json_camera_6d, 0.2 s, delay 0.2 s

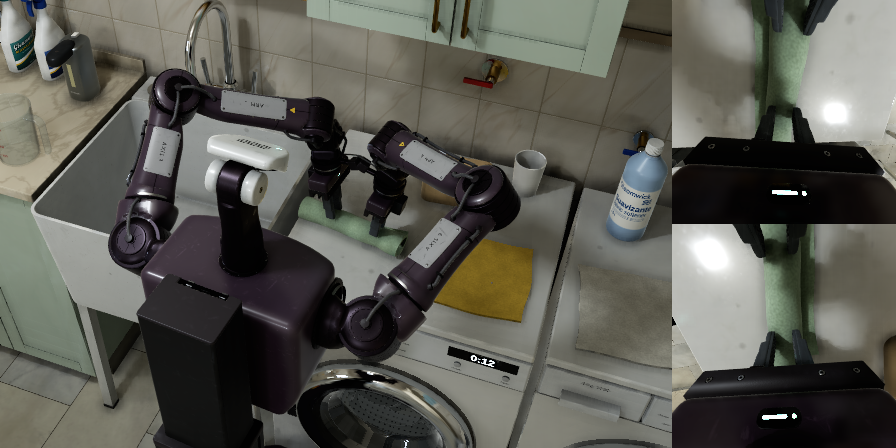R 94 6 1851, -14 66 74, 46 -62 64, 24. L -5 -34 1884, 10 75 66, -45 62 -64, 24. Base. Camera 1361, 1 -71 -70
{"right": {"position": [0.094, 0.006, 1.851], "rotation": [-0.878, -0.428, 0.214, 0.457, -0.620, 0.638], "gripper": 0.024}, "left": {"position": [-0.005, -0.034, 1.884], "rotation": [0.886, 0.232, -0.403, -0.453, 0.623, -0.638], "gripper": 0.024}, "base": [0.000, 0.000, 0.000]}

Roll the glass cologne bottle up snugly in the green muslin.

{"right": {"position": [0.099, -0.002, 1.861], "rotation": [-0.879, -0.427, 0.214, 0.457, -0.622, 0.636], "gripper": 0.024}, "left": {"position": [0.001, -0.040, 1.894], "rotation": [0.886, 0.230, -0.403, -0.452, 0.625, -0.636], "gripper": 0.024}, "base": [0.000, 0.000, 0.000]}
